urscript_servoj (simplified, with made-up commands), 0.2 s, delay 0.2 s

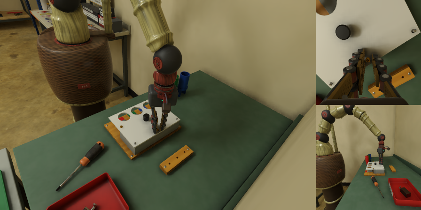R joints -21 33 32 75 0 40 -143, 628 234 85, -1 0 -100, 27 96 0, 15. Torso joints 300. Base. Camera 1033 9 581, -68 36 -64, 40 91 9
servoj([-0.3712, 0.5700, 0.5614, 1.3121, 0.0045, 0.7020, -2.5031])
rq_move(227)
set_torso([0.300])
set_base([0.000, 0.000, 0.0000])

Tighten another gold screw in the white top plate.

servoj([-0.3755, 0.5778, 0.5624, 1.3070, -0.0062, 0.6997, -2.9168])
rq_move(242)
set_base([0.000, 0.000, -0.0001])
